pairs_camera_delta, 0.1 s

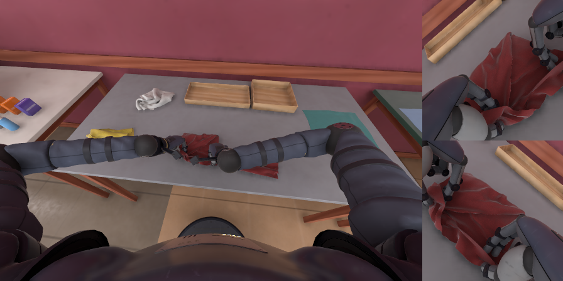R 5 89 635, -12 58 80, -10 -81 57, 13, tips 15 31 124, 24 58 126, 7 61 125, -10 40 66, -21 39 60. L -132 62 654, 11 61 78, -41 75 -52, 8, tips 16 -33 124, 23 -54 126, 6 -58 125, -10 -40 66, -21 -39 60. Base. Head 0 54. Camera 583, 0 -58 -81

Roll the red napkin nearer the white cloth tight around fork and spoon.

R: position x=+0 y=+0 z=+0 rotation rx=-0.1 ry=+0.0 rz=+0.0 grip=-8 thumb thumb_x=+0 thumb_y=+4 thumb_z=+0 index index_x=+0 index_y=-6 index_z=+0 middle middle_x=+0 middle_y=-4 middle_z=+1 ring ring_x=+0 ring_y=+0 ring_z=+0 little little_x=+0 little_y=+0 little_z=+0 | L: position x=-1 y=+1 z=+1 rotation rx=-0.2 ry=-0.1 rz=+0.0 grip=-8 thumb thumb_x=-1 thumb_y=-4 thumb_z=+0 index index_x=+0 index_y=+5 index_z=+0 middle middle_x=+0 middle_y=+4 middle_z=+1 ring ring_x=-1 ring_y=+0 ring_z=+0 little little_x=+0 little_y=+0 little_z=+0
